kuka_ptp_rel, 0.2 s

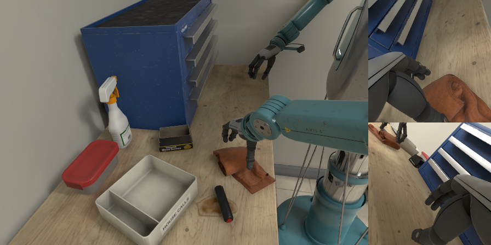R joints 65 49 -108 100 1 4 58, 405 -94 61, 15 36 -92, 36 85 39, 51, tips 15 14 124, 21 79 125, 4 79 125. L joints -46 62 12 120 66 -27 -24, 290 363 53, 11 0 -99, -81 58 -9, 96, tips 15 9 124, 21 -102 126, 4 -103 125. Torso joints 468. Base. Camera 95 837 512, 51 -64 -57, -82 -57 -9

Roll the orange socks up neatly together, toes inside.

R: PTP_REL {A1 0.03, A2 -0.04, A3 -0.02, A4 -0.07, A5 0.02, A6 0.04, A7 0.02}
L: PTP_REL {A1 4.51, A2 0.50, A3 -3.51, A4 -0.32, A5 -4.05, A6 -4.19, A7 3.27}
L: GRIP(95.6)
